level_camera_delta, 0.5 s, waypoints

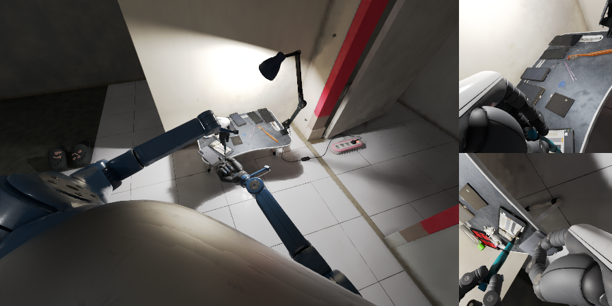R -44 751 625, -62 -38 69, -25 93 28, 0, tips 46 111 135, 41 156 173, 7 57 91, -14 54 83, -31 53 78. L -28 731 705, 5 100 4, -19 5 -98, 5, tips 21 -54 177, 34 -80 178, 9 -81 177, -14 -61 79, -32 -60 72. Camera 1115, 0 76 65, 100 0 0

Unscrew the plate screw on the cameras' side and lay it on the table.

R500500500t500501500i500500500m500500500r500500500l500500500 L503503500499441502495t502485495i498508497m499508498r500500500l501500500
